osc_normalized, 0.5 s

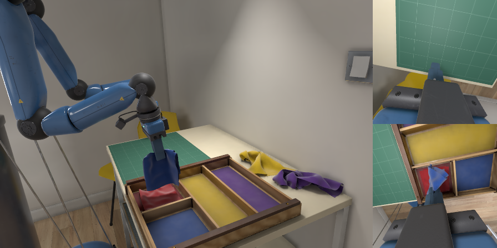R 395 -315 957, 13 2 -99, -1 -100 -2, 3. L 533 236 880, 8 -15 -99, -100 0 -8, 0. Base. Camera 195 -1021 1286, 37 88 -31, 91 -41 -7

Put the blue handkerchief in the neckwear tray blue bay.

[-0.060, -0.323, -0.083, 0.036, 0.081, 0.004, 1.00, 0.000, 0.000, 0.000, 0.000, 0.000, 0.000, 1.00, 0.000, 0.000, 0.000]
